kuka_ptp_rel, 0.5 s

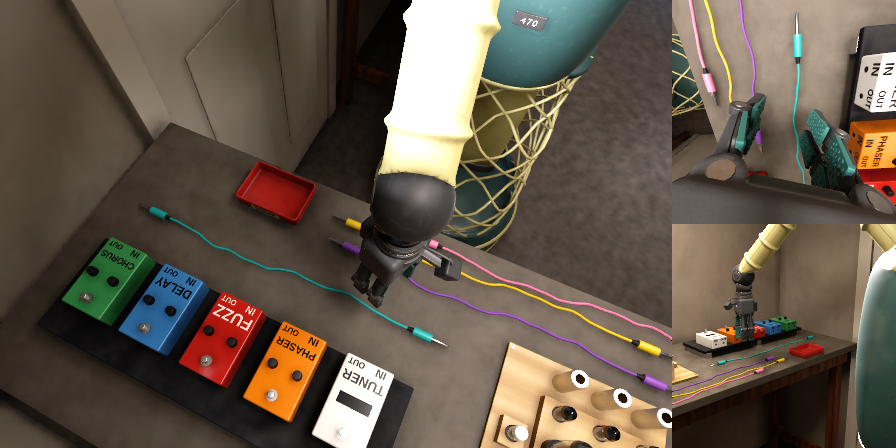R joints 141 -7 9 98 0 -43 -55, 767 -82 967, 0 -1 -100, 92 -40 0, 56. Torso joints 605. Camera 1002 -72 1575, -42 -17 -89, -39 92 1

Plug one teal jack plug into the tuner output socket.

PTP_REL {A1 -6.12, A2 -1.81, A3 4.59, A4 -6.07, A5 -4.85, A6 0.01, A7 -9.14}
GRIP(35.6)
